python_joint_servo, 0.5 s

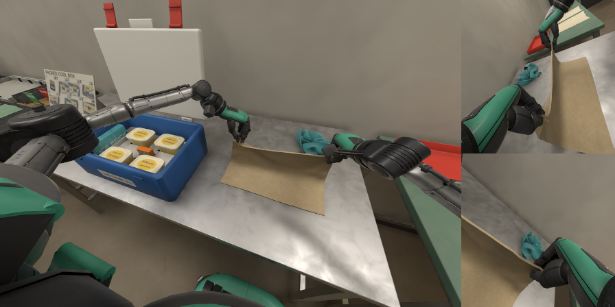R joints 49 50 -51 117 27 -65 50, 552 -145 959, 27 5 -96, 95 15 27, 0, tips 16 36 125, 20 50 125, 4 49 126, -12 47 122, -28 49 110. L joints 83 53 -82 87 111 -54 -36, 553 159 959, -4 -13 -99, -49 87 -9, 0, tips 10 -39 124, 20 -52 126, 2 -54 127, -13 -47 122, -27 -49 110. Torso joints 276. Base. Head 20 40. Camera 120 29 1333, 66 26 -71, 34 -94 -3
right.servo_j([0.850, 0.871, -0.884, 2.042, 0.465, -1.143, 0.869])
right.gripper.move(0.000)
right.move_thumb(0.016, 0.036, 0.125)
right.move_index(0.020, 0.050, 0.125)
right.move_middle(0.004, 0.049, 0.126)
right.move_ring(-0.012, 0.047, 0.122)
right.move_little(-0.028, 0.049, 0.110)
left.servo_j([1.444, 0.925, -1.423, 1.511, 1.932, -0.944, -0.624])
left.gripper.move(0.000)
left.move_thumb(0.010, -0.039, 0.124)
left.move_index(0.020, -0.052, 0.126)
left.move_middle(0.002, -0.054, 0.127)
left.move_ring(-0.013, -0.047, 0.122)
left.move_little(-0.027, -0.049, 0.110)
torso.move(0.276)
base.move(0.000, 0.000, 0.000)
head.move(0.351, 0.697)

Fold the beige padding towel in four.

right.servo_j([0.728, 0.933, -0.890, 2.181, 0.302, -1.160, 1.009])
right.move_thumb(0.017, 0.060, 0.115)
right.move_index(0.019, 0.037, 0.121)
right.move_middle(0.005, 0.042, 0.123)
left.servo_j([1.412, 1.007, -1.440, 1.665, 1.870, -0.916, -0.609])
left.move_thumb(0.018, -0.068, 0.111)
left.move_index(0.019, -0.033, 0.118)
left.move_middle(0.004, -0.042, 0.121)
